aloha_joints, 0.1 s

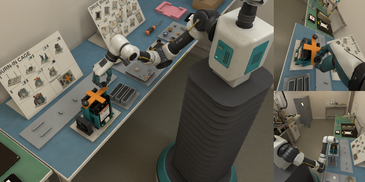R joints 20 25 116 21 -97 14, 490 -336 1073, 0 0 -100, 100 -8 0, 21, tips 15 28 124, 24 65 126, 7 63 125, -10 43 56, -22 42 51. Torso joints 453. Base. Camera 934 601 2154, -38 -55 -74, -83 56 1
[0.343, 0.444, 2.023, 0.372, -1.686, 0.245, 0.21, 0.015, 0.028, 0.124, 0.024, 0.065, 0.126, 0.007, 0.063, 0.125, -0.010, 0.043, 0.056, -0.022, 0.042, 0.051, 0.453, 0.000, 0.000, 0.000]

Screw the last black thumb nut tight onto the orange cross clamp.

[0.356, 0.446, 2.029, 0.376, -1.703, 0.247, 0.06, 0.017, 0.044, 0.120, 0.022, 0.056, 0.124, 0.006, 0.056, 0.122, -0.010, 0.044, 0.055, -0.022, 0.042, 0.051, 0.454, 0.000, 0.000, 0.000]
